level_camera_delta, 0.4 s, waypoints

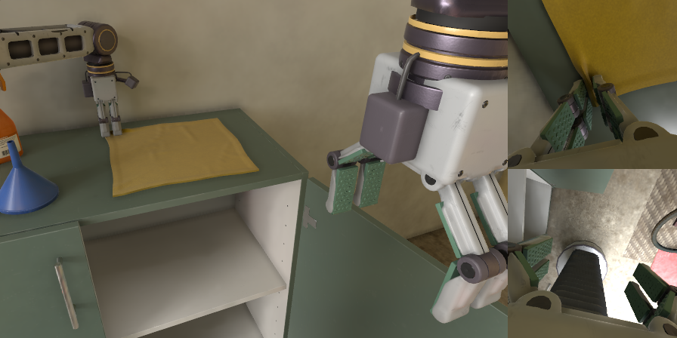R 124 206 235, 0 100 0, 41 0 -91, 112. L -365 435 944, 0 100 0, 39 0 -92, 14. Camera 1306, 2 50 86, 100 -4 0

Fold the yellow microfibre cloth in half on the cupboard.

R500500501500500500501 L500503497499500501493
